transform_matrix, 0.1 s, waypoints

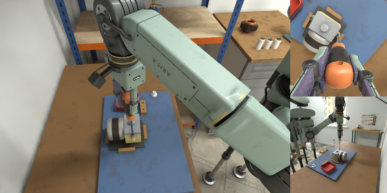R 677 -92 253, 0 0 -100, -43 90 0, 31. Camera 710 239 632, -16 -67 -73, -97 23 0
matrix: -0.902 -0.433 0.003 0.677 -0.433 0.902 0.002 -0.092 -0.003 0.000 -1.000 0.253; gripper: 0.031

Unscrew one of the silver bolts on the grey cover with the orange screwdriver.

matrix: -0.593 -0.805 0.002 0.675 -0.805 0.593 0.003 -0.092 -0.003 0.000 -1.000 0.251; gripper: 0.021
